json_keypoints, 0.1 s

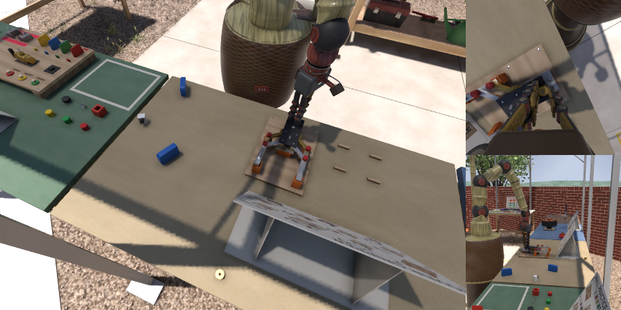R 398 114 937, 0 0 -100, -70 71 0, 20. Base. Camera 950 -89 1501, -55 -1 -83, -7 100 4
{"arm": {"points": [397.9, 113.6, 1056.7, 411.9, 99.7, 936.7, 384.1, 127.9, 936.7]}, "base": [0.0, 0.0, 0.000]}

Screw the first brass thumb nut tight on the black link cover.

{"arm": {"points": [397.8, 113.8, 1056.2, 411.9, 90.5, 936.2, 383.7, 137.2, 936.2]}, "base": [0.2, 0.1, 0.000]}
